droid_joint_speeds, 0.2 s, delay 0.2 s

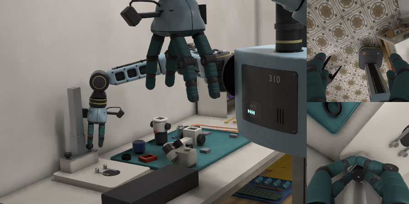R joints 79 107 -92 85 94 -70 -91, 313 -658 84, 13 -5 -99, 36 93 0, 0, tips 18 -9 127, 19 3 126, -19 18 131, -19 -16 130. L joints 132 34 -102 66 -63 115 -56, 494 237 430, 0 0 -100, 0 -100 0, 112, tips 19 66 131, 19 -66 131, -19 -66 131, -19 66 131. Torso joints 625. Base. Camera 886 901 567, -45 -87 -20, -88 47 -5

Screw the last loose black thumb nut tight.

[0.03, -0.10, -0.03, -0.30, 0.24, -0.07, -1.41, 0.71, 0.000, 0.000, 0.000, 0.000, 0.000, 0.000, 0.000, 0.013, -0.001, 0.000, -0.015, 0.005, 0.00, -0.01, 0.00, -0.01, 0.00, 0.00, 0.00, 0.00, 0.000, 0.000, 0.000, 0.000, 0.000, 0.000, 0.000, 0.000, 0.000, 0.000, 0.000, 0.000, 0.000, 0.000, 0.000, 0.00]
